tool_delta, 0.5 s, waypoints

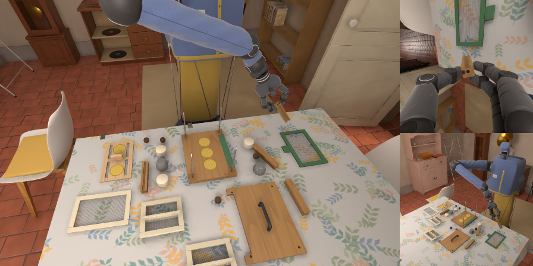R 370 624 773, 58 82 6, -81 58 -8, 15, tips 0 -18 176, 15 22 179, -15 16 177. Base. Camera 785, 0 73 68, 100 0 0

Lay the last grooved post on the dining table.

R498512551504495493486t500503499i500495498m500500500 B500500500
